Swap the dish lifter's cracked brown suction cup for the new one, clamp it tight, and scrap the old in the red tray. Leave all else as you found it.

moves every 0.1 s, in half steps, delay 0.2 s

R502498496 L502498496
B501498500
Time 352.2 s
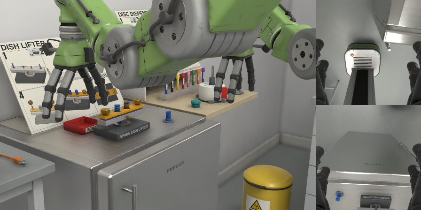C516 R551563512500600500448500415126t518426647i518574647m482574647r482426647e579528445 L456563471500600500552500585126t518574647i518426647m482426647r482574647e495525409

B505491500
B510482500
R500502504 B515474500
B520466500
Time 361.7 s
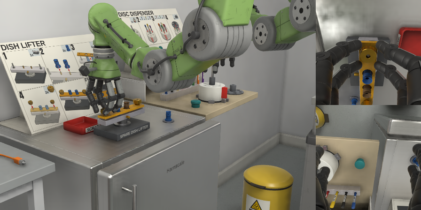C516 R553563606500600500448500415126t518426647i518574647m482574647r482426647e581528540 L462583537500600500420500560019t518518647i518483646m482483646r482517646e507543479

L503500499t500495500i500505500m500505500r500496500
hold
Lt500495500i500505500m500505500r500496500
L501498498t500495500i500505500m500505500r500496500
Lt500495500i500505500m500505500r500496500
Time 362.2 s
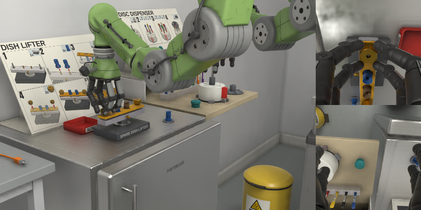C516 R553563606500600500448500415126t518426647i518574647m482574647r482426647e581528540 L462583538500600500420500560010t518513647i518487647m482487647r482514646e507543479

Lt500495500i500505500m500505500r500496500
Lt500501500i500500499m500505500r500496500
Li500499500m500505500r500496501
Lt500502500r500496500
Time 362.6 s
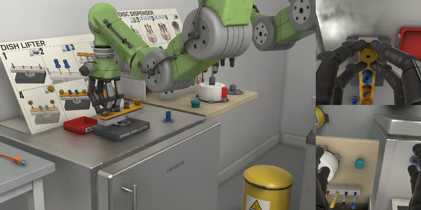C516 R553563606500600500448500415126t518426647i518574647m482574647r482426647e581528540 L462583537500600500420500560003t518509647i518490647m482492647r482510646e507543479

Lr500495500
Lt500495498i500506498m500505497r500495497
Lm500506497
hold
Lt500502500i500499499m500499499r500501499
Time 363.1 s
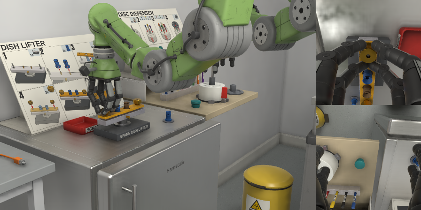C516 R553563606500600500448500415126t518426647i518574647m482574647r482426647e581528540 L462583538500600500420500560003t519510646i518490647m482494647r482507647e507543479

Lt500511501i500490500m500488500r500510500
Lt500516501i500484500m500481500r500516500
Lt500514501i500483501m500482501r500516501
Li500490500
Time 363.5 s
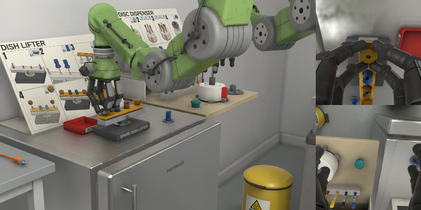C516 R553563606500600500448500415126t518426647i518574647m482574647r482426647e581528540 L462583538500600500420500560017t519517646i518485646m482486646r482515646e507543479

Li500496500m500495500
Li500499500
hold
L500498496
L498498492
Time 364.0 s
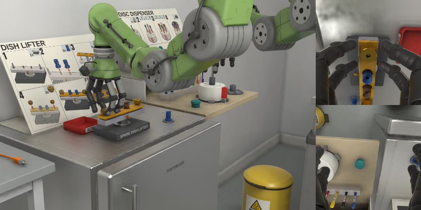C516 R553563606500600500448500415126t518426647i518574647m482574647r482426647e581528540 L462583538500600500420500560034t519525647i518475646m482475647r482525647e507543479

L494500486
L492502482
L490504481
L491502484
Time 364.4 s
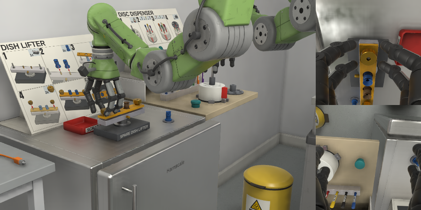C516 R553563606500600500448500415126t518426647i518574647m482574647r482426647e581528540 L461583535500600500420500560034t519525647i518475646m482475647r482525647e507544478

L495500488
hold
hold
hold
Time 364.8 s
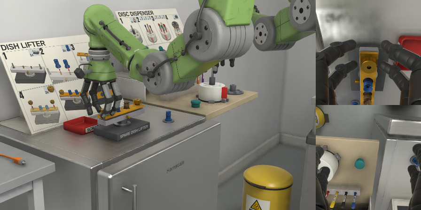C516 R553563606500600500448500415126t518426647i518574647m482574647r482426647e581528540 L459583533500600500420500560034t519525647i518475646m482475647r482525647e507544477

L499500502500520500500
L495500504500540500500
L492498507500556500500
L491496509500568500500
L495498509500574500500
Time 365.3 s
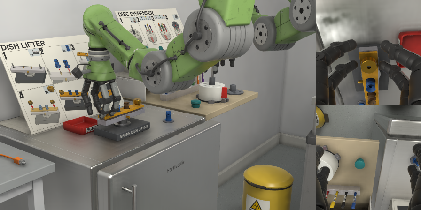C516 R553563606500600500448500415126t518426647i518574647m482574647r482426647e581528540 L459584534500600500433500575034t519525647i518475646m482475647r482525647e506542478

L497498510502574501500
L499498511502574501500
L500496509502574501500
L501498507500574500500
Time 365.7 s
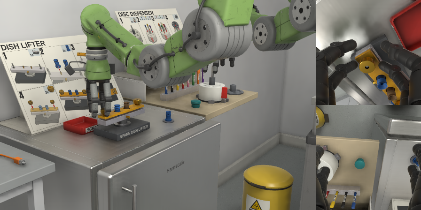C516 R553563606500600500448500415126t518426647i518574647m482574647r482426647e581528539 L457583537500600500482500598034t519525647i518475646m482475646r482525647e505539480

L502498508500574500500
L504498509502574501500
L505498507502574501500
L506500506500562500500
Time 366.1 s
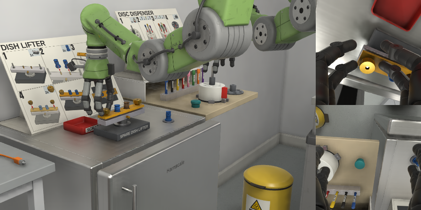C516 R553563606500600500448500415126t518426647i518574647m482574647r482426647e581528539 L457583539500600500538500593034t519525647i518475646m482475646r482525647e505537481

L505500503500546500500
L503500499502526501500
L501498498
hold
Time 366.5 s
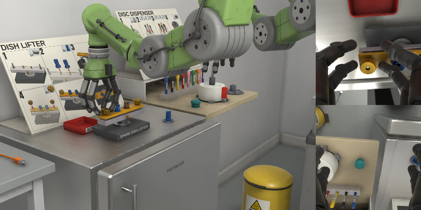C516 R553563606500600500448500415126t518426647i518574647m482574647r482426647e581528539 L458583541500600500572500569034t519525647i518475646m482475646r482525647e505536481

L501498498500500500500
hold
Lt500496500i500502500m500503500r500497500
L502500496t500494500i500504500m500505500r500495500
L505500496t500494500r500495500
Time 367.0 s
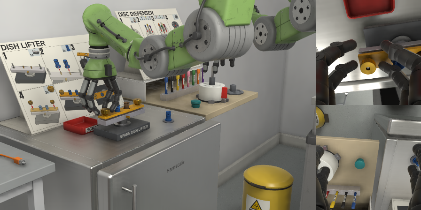C516 R553563606500600500448500415126t518426647i518574647m482574647r482426647e581528540 L458583541500600500573500568033t519524647i518475646m482475646r482525647e505536481

L505500496t500494500i500504500m500505500r500495500
Lt500494500i500504500m500505500r500495500
Lt500494500i500504501m500501500r500495500
Lt500494500i500504501m500499500r500499500
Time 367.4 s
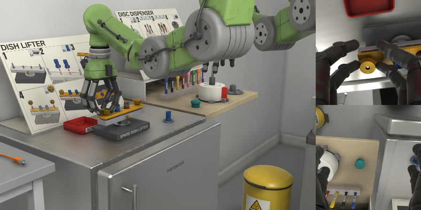C516 R553563606500600500448500415126t518426647i518574647m482574647r482426647e581528540 L459584541500600500573500568019t519515647i518480646m482480647r482519647e506536481

Lt500494499i500504500
Lt500494500i500506500
Lt500495500i500506500m500501500
Lt500495500i500505500
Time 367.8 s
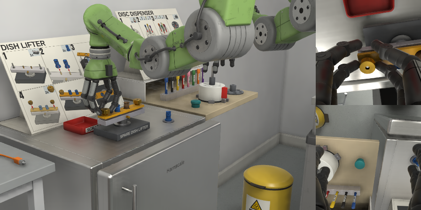C516 R553563606500600500448500415126t518426647i518574647m482574647r482426647e581528540 L459584541500600500573500568008t519509646i518484647m482479647r482519647e506536481

Li500506500
Li500506500
L501498498500498500500i500506500
L499500497500492500500t500497498i500505497m500506498r500494498
